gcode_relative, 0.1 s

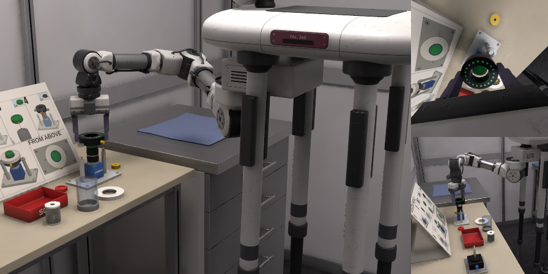R 662 135 136, -1 1 -100, -74 -67 0, 75. Base. Camera -526 1405 644, 51 -81 -29, -85 -53 0

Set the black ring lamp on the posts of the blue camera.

G91 G1 X0.3 Y0.0 Z-2.4 A0.0 B0.0 C0.0 S66.4
